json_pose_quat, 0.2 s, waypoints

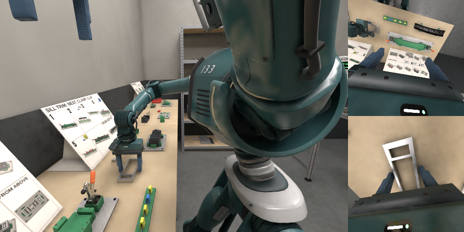R 391 -101 13, 0 0 -100, 100 0 0, 67. L 359 211 456, 0 0 -100, 0 100 0, 110. Base. Camera 193 468 386, 3 -96 -27, -100 -2 -2
{"right": {"position": [0.391, -0.101, 0.013], "rotation": [0.000, 0.708, 0.707, -0.001], "gripper": 0.067}, "left": {"position": [0.359, 0.211, 0.456], "rotation": [0.000, -0.001, 1.000, -0.001], "gripper": 0.110}, "base": [0.000, 0.000, 0.000]}

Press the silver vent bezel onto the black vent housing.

{"right": {"gripper": 0.027}}
